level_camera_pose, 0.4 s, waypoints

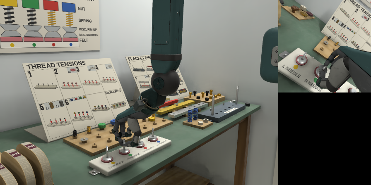R -44 305 693, -10 99 -10, -71 0 70, 9, tips 18 29 107, 18 63 108, 7 43 68. Camera 341, 0 20 98, 100 0 0
R489576423490599490429500570009t500500500i500500500m500500500

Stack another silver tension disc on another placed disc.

R489578423490599490429500570006t500501499i500496498m500500501
